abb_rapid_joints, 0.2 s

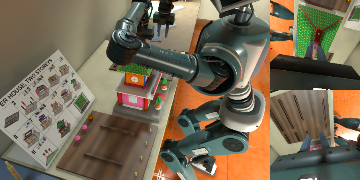R joints 113 49 -102 114 -74 89 -38, 403 -189 200, 0 0 -100, -98 -20 0, 30. L joints 114 35 -93 110 -67 97 -3, 383 117 255, -2 6 -100, 98 20 0, 15. Torso joints 301. Base. Camera -12 853 749, 38 -66 -65, -87 -49 0
T_ROB_R: MoveAbsJ [112.9,48.8,-101.8,114.4,-74.2,89.2,-37.8], vmax, fine, tool0;
T_ROB_R: g_MoveTo 30.4;
T_ROB_L: MoveAbsJ [114.4,34.9,-92.7,110.0,-67.2,97.1,-2.8], vmax, fine, tool0;
T_ROB_L: g_MoveTo 14.7;
Set_torso [301.2];
Set_base [0.0,0.0,0.0];

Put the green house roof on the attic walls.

T_ROB_L: MoveAbsJ [113.7,38.1,-91.9,112.4,-68.1,94.9,-3.2], vmax, fine, tool0;
T_ROB_L: g_MoveTo 0.1;
Set_base [0.0,0.1,0.0];
